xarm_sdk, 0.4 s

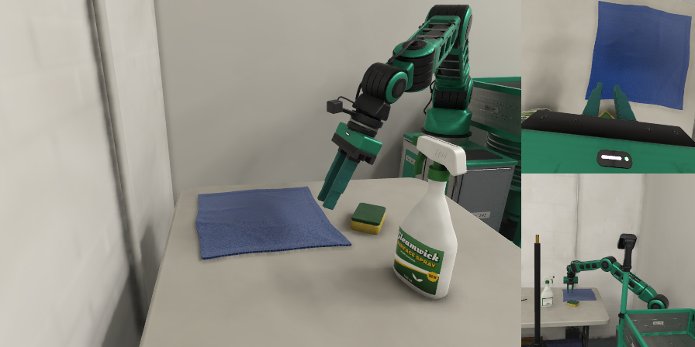R 897 520 825, 38 2 -93, 5 -100 0, 27. Camera 1121 1231 1169, -10 -93 -36, -99 11 0
arm.set_servo_cartesian([896.5, 519.6, 825.0, 179.9, -22.3, 3.0])
arm.set_gripper_position(179)

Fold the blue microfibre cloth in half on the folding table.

arm.set_servo_cartesian([875.9, 560.4, 786.0, 180.0, -15.2, 4.2])
